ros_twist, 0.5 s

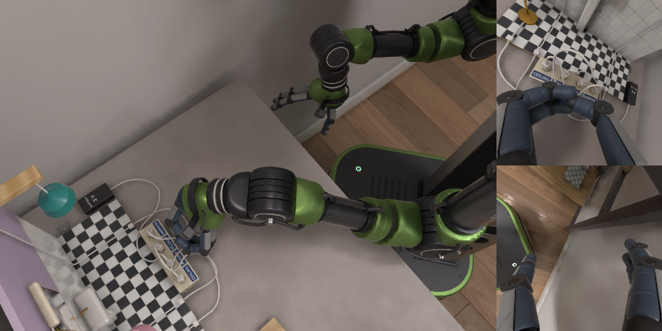R 375 -61 677, 43 18 -88, 90 -14 41, 126, tips 0 -75 146, 12 74 147, -12 74 147. L 570 341 861, 49 44 -75, 86 -39 33, 0, tips 0 -25 128, 12 -12 120, -12 -13 120. Camera 379 499 1684, 9 -37 -92, -98 -20 -2

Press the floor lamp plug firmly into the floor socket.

right_twist: {linear: {x: 0.000, y: 0.000, z: 0.000}, angular: {x: 0.00, y: 0.00, z: 0.00}}
right_gripper: {position: 0.126}
right_thumb: {thumb_x: 0.000, thumb_y: 0.000, thumb_z: 0.000}
right_index: {index_x: 0.000, index_y: 0.000, index_z: 0.000}
right_middle: {middle_x: 0.000, middle_y: 0.000, middle_z: 0.000}
left_twist: {linear: {x: 0.016, y: 0.007, z: -0.011}, angular: {x: -0.21, y: 0.02, z: 0.02}}
left_gripper: {position: 0.000}
left_thumb: {thumb_x: 0.000, thumb_y: 0.000, thumb_z: 0.000}
left_index: {index_x: 0.000, index_y: 0.000, index_z: 0.000}
left_middle: {middle_x: 0.000, middle_y: 0.000, middle_z: 0.000}
